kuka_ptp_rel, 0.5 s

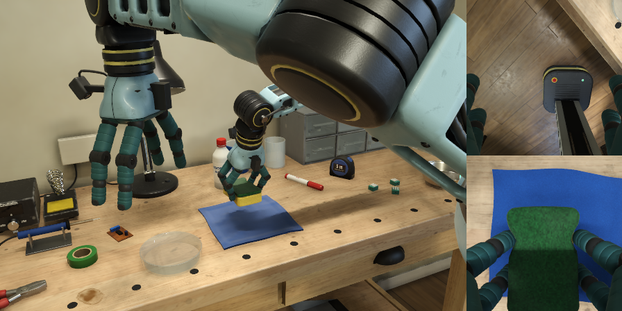R joints 101 40 -109 91 -100 79 5, 563 -231 96, 22 -20 -95, -67 -74 0, 49, tips 19 -32 131, 19 33 131, -19 34 131, -19 -34 131. L joints 137 29 -127 73 -50 93 -58, 526 210 315, 0 0 -100, 0 -100 0, 112, tips 19 66 131, 19 -66 131, -19 -66 131, -19 66 131. Torso joints 696. Camera 225 620 524, 36 -86 -35, -93 -38 -3

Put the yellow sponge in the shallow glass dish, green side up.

R: PTP_REL {A1 -2.01, A2 -12.98, A3 2.00, A4 -11.94, A5 2.75, A6 -4.19, A7 -16.57}
R: GRIP(34.4)
R: SET_middle({middle_x 0.0, middle_y 1.1, middle_z -0.2})
L: PTP_REL {A1 -0.01, A2 0.20, A3 -0.09, A4 0.54, A5 -0.11, A6 -0.36, A7 0.21}
SET_torso({t1 2.5})
